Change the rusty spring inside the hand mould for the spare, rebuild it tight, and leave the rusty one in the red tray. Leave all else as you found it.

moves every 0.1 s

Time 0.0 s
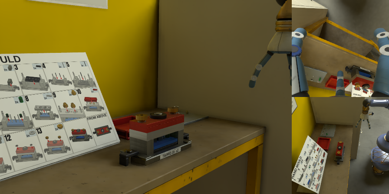C510 R602531477501600499428500430142t500418647i571541647m429541647e675492453

hold
R500498500
R500494500e500494500
R500488500e500486500
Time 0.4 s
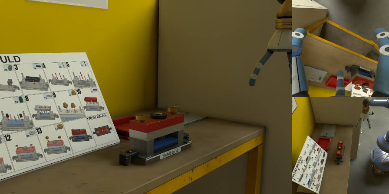C510 R602529477501600500428500430142t500418647i571541647m429541647e675492453

R500482500e500481500
R500477500e499480500
R500474500e498480501
R500476500e499480501
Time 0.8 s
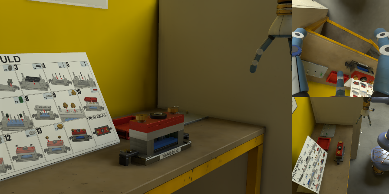C510 R602519477501600500428500430142t500418647i571541647m429541647e675483453

R500478500e500480500
R500480500e500480500
R500479500e500480500
R501481500e501479500
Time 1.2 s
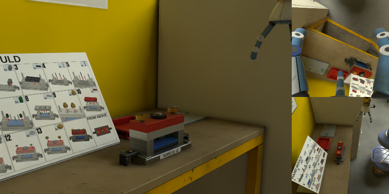C510 R602510477501600500428500430142t500418647i571541647m429541647e675474453

R501481500e501479500
R500480501e500480500
R500479501e499480500
R500479500e500480500
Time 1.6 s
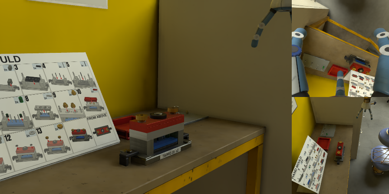C510 R602501477501600499428500430142t500418647i571541647m429541647e675465453

R500479499e500480500
R500480500e500480500
R500481500e500480500
R500483500e501479499
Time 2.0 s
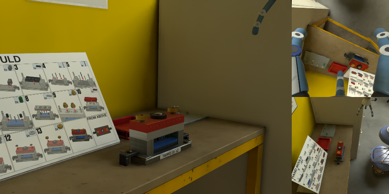C510 R602492477501600500428500430142t500418647i571541647m429541647e675456453

R500488500e502480499
hold
hold
hold
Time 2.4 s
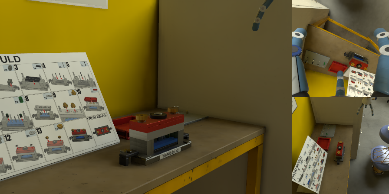C510 R602490477501600499428500430142t500418647i571541647m429541647e675451453

hold
hold
B501501500
B505506500
B511515500
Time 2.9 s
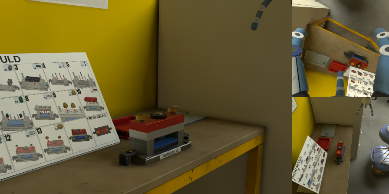C510 R600490477501600499428500430142t500418647i571541647m429541647e674451452

R498500500 B517524500
B523531500
B528537500
B532543500
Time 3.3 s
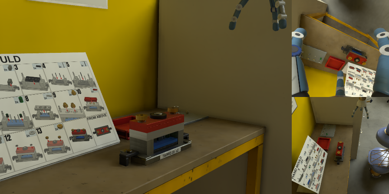C510 R581490474501600499428500430142t500418647i571541647m429541647e658451450

B535548500
B538551500
B540553500
B540553499
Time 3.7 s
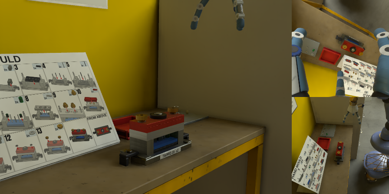C510 R553490470501600499428500430142t500418647i571541647m429541647e630451447

B539551499
B536549500
B532544500
B529539500
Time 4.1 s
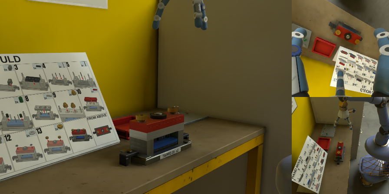C510 R528490467501600500428500430142t500418647i571541647m429541647e604451443

B524532500
B518524500
B512516500
B506508500
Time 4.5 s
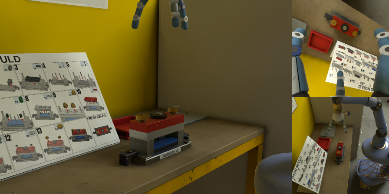C510 R516490466501600500428501430142t500418647i571541647m429541647e590451441

hold
hold
hold
R501500501500510501500t500502500i499499500m501499500
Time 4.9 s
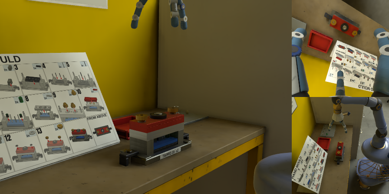C510 R516490466501600500427500432142t500418647i571541647m429541647e589451441

R502500501500521501500t500507500i494497500m506497500
R503500501500526500500t500512500i490494500m510494500
R502500501500529500500t500511500i490495500m510495500
R503500502500537500500t500508499i491495499m509495499
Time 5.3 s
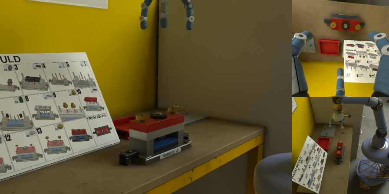C510 R517490466500600500405500468122t500431647i560535647m440535647e591451440

R504501502500546500500t500506500i491495500m509495500
R505502503500551501500t500505500i491494500m509494500
R505503503500552501500t500506500i490494500m510494500
R505504503499553500500t500507500i490494500m510494500
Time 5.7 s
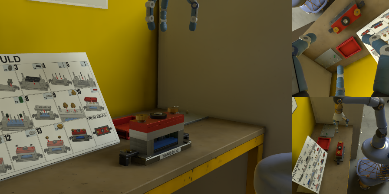C510 R519491468500600500411500545100t500438647i548528647m452528647e592450439

R504505502499553500500t500508500i490494500m510494500
R504506502499553500500t500508500i490494500m510494500
R504506503500554501500t500508500i490494500m510494500
R504508503500553500500t500508500i489494500m511494500
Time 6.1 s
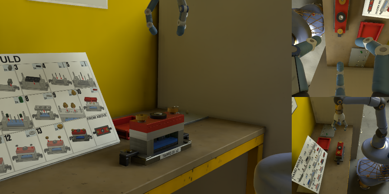C510 R521494469500600500472500596075t500448647i537521647m463521647e594449437

R505510503500553500500t500508500i495497500m505497500
R505512503500553501500t500511500i495497500m505497500
R505514502500554501500t500512500i496498500m503498500
R505518503499553500500t500505500i498499500m502499500
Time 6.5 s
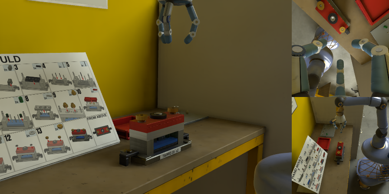C510 R523500470500600500551500586057t500461647i530517647m469517647e596448436

R504522503499553500500t500510497i485492495m515492495
R504528503500554501500t500503500i499500500m501500500
R504534503500553501500t500507499i493496498m507496498
R504544502500548500500t500500501i506503502m494503502
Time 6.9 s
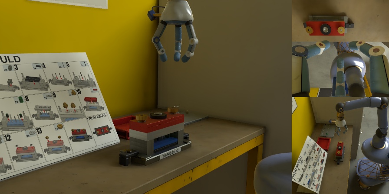C510 R525515471500600500598500522043t500468646i524514645m476514645e598448435

R503552502500541500500
R502550501500528500500m495503501
R502543501500515500500
R501532500500506501500i501501500
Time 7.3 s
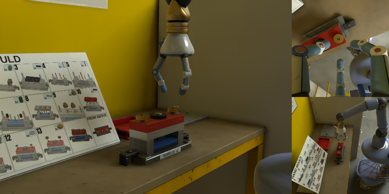C510 R526536472501600499599499486051t500467646i529516647m471517646e595449436

R501521500
R501510500
R500502500
hold
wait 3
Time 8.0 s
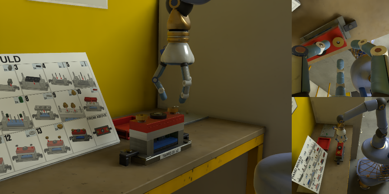C510 R526539472500600500599500485051t500467646i529517647m471517646e594449436

R498503501501500500500t500504500i496497500m504498500
R495507502
R495513502t500504500i496497500m504498500
R497517502t500504500i496498500m504498500
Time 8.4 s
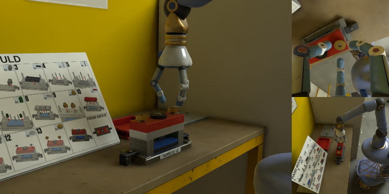C510 R524543472500600500599500485043t500470646i526514647m474515646e592450437

R498516502t500506498i491496497m508495497
R499511501t500501500i498500500m501499500
R500506500t500505499i493496498m507496498
Rt500512496i485491493m515491493
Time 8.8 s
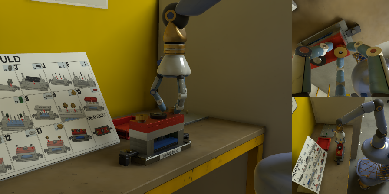C510 R524548473500600500599500485033t500475646i520512646m479512645e589451438

Rt500499501i503501501m498501501
R500499500i506503502m495503502
Rt500499501i498499500m501499500
Rt500513495i483490492m516491493
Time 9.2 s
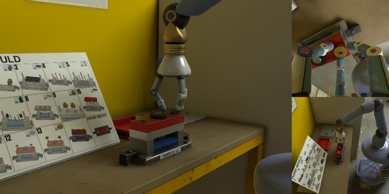C510 R524548473500600500599500485033t500475646i521512646m479512646e590451438

Rt500523489i471484482m528484483
Rt500499501i499500501m500500501
Rt500507497i488494494m511493495
Rt500517492i476487486m522487487
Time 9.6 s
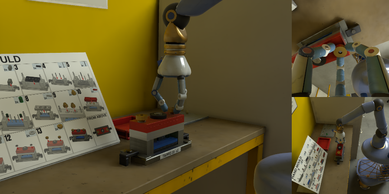C510 R524548473500600500599500485026t500479645i518510646m482510646e590451438

Rt500523487i470483478m529483479
R500499500500494500500t500522488i471484479
R500499500500487499500m528484480
R500499500500483499500
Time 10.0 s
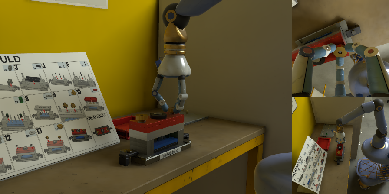C510 R524548473500600500600500495023t500480645i516510645m482509645e589451438

R500499500500482500500m529486480
R500499499500480500500i473483480
R500499499500478500500
R500499500500475500500
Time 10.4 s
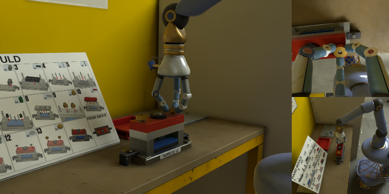C510 R524548473500600500597500525023t500480645i516510645m483509645e590451439

R500499500500473500500
R500499499500473500500
R500499499500476500500
R500499500500485500500
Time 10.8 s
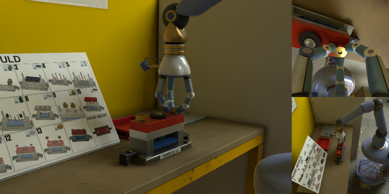C510 R524548473500600500579500561023t500481645i516510645m483509645e590451440

R500499500500495500500
hold
hold
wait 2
Rt500521489i473482480m530487480
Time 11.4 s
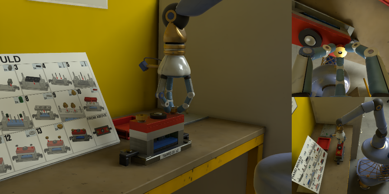C510 R524548473500600500576500565023t500481645i516510645m483509645e590451440

R500498499
hold
hold
R500499500500492500500t500517492i477486485m524488485
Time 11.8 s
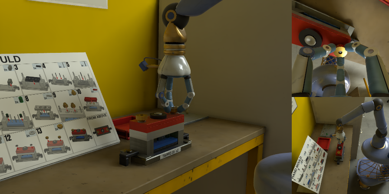C510 R524548473500600500575500566023t500481645i517509645m483510645e590451440

R500498500501483500500t500513494i480488488m521490488
R500498500501474500500t500511495i483489490m519492490
R500499500500465500500t500510496i485490491m517493491
R500499500500455499500t500509496i486491492m516494492
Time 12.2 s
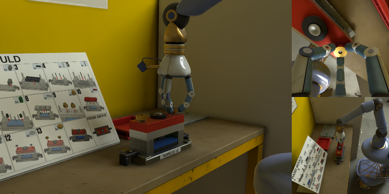C510 R524548473500600500538500592024t500480645i517509645m483510645e591451440

R500499500500447499500t500508497i487492493m515494493
R500499499500443499500m514495493
R500499500500442500500t500508497i488492494
R500499500500442500500t500507497i488492494m513495494
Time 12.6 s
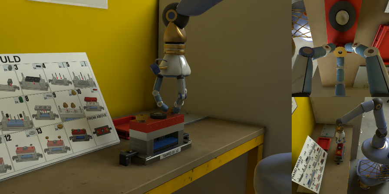C510 R524548473500600500454500589024t500479645i517509646m483510645e591451442

R500499500501442499500i488493494
R500499500501442499500i488493494
R500499500500442499500
R500499500500442499500
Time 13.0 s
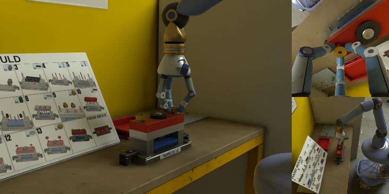C510 R524548473501600500402501520025t500479645i517509646m483510645e592451444

R500499500500442500500
R500499500500443500500
R500499500501442499500
R500499500501442499500
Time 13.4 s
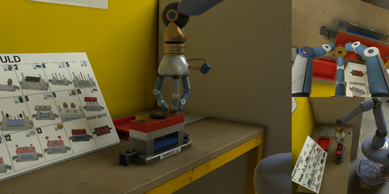C510 R524548472500600501423501436025t500479645i517509646m483510645e593451446

R500499500500442500500
R500499500500442500500
R500499500501443499500
R500499500501442499500
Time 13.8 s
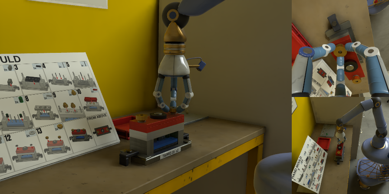C510 R524547472501600501501501400024t500479645i518509646m483510645e594451448

R500499500500441500500
R500499500500443500500
R499499500501446499500
R499499500500467500500
